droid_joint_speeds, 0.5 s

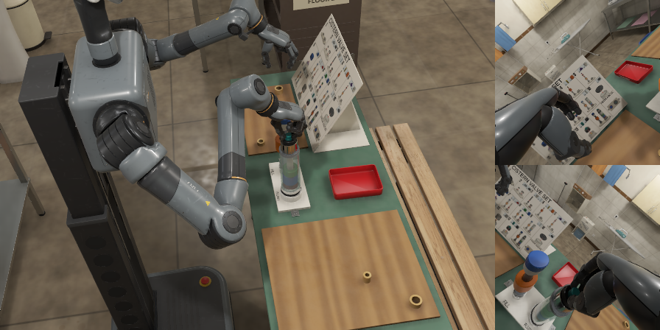R joints 35 31 -52 129 16 -98 63, 480 -9 257, 1 1 -100, 99 15 1, 12, tips 17 31 124, 25 60 125, 6 58 124, -14 43 56. L joints 1 46 4 127 44 -82 14, 515 334 252, 0 0 -100, -98 19 0, 50, tips 17 -13 124, 27 -80 125, 6 -80 125, -13 -41 66. Torso joints 778. Base. Camera 283 -1166 1310, 4 71 -70, 99 -14 -8

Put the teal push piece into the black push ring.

[0.00, 0.00, 0.00, 0.00, 0.00, 0.00, 0.00, 0.82, -0.005, -0.028, 0.004, 0.002, 0.022, 0.003, 0.000, 0.010, 0.002, 0.000, 0.000, 0.000, 0.00, 0.00, 0.00, 0.00, 0.00, 0.00, 0.00, 0.47, 0.000, 0.000, 0.000, 0.000, 0.000, 0.000, 0.000, 0.000, 0.000, 0.000, 0.000, 0.000, 0.000, 0.000, 0.000, 0.000]
